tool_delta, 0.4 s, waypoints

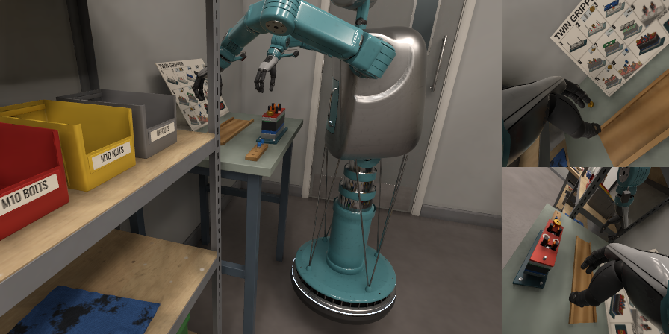R 71 193 1384, 0 100 -1, -67 -1 -74, 52, tips 15 13 125, 24 80 125, 7 80 125. L -148 203 1179, 1 100 0, 94 -1 -33, 46, tips 15 -16 125, 24 -77 125, 6 -78 125. Base. Camera 1210, 1 37 93, 100 -3 0

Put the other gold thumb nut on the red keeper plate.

R500500500500500500501t500500500i500500500m500501500 L460388574501500495501t500500500i500500500m500500500
